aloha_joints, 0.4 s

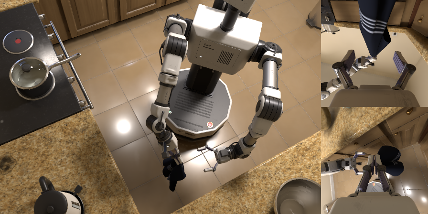R joints 132 -9 76 -114 47 -59, 719 -35 996, 33 64 -69, 47 -75 -47, 1. L joints 111 2 98 120 -83 11, 651 76 877, 53 -85 0, 85 53 0, 93. Torso joints 561. Camera 1111 -108 2317, -42 -6 -91, -29 95 8
[1.935, 0.032, 1.711, 2.086, -1.454, 0.184, 0.97, 2.305, -0.153, 1.323, -1.984, 0.814, -1.024, 0.01, 0.561]

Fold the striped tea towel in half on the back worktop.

[1.935, 0.032, 1.711, 2.086, -1.454, 0.184, 0.97, 2.305, -0.153, 1.323, -1.984, 0.815, -1.026, 0.00, 0.561]
